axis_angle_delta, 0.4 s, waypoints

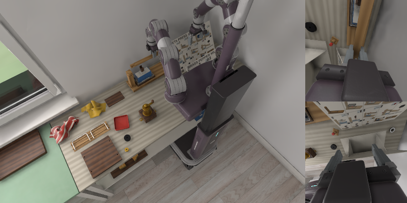R 352 -220 350, 0 0 -100, 0 -100 0, 94. L 517 42 231, -1 0 -100, 100 -7 -1, 19. Base. Camera -404 583 1345, 45 -23 -86, -56 -82 -7

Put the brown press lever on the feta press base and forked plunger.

right position: 0.0 0.0 0.0
left position: 0.5 0.1 -3.5; rotation: 0.00 -0.12 0.99 3.5; gripper: 0.8
base: 0.0 0.0 0.0
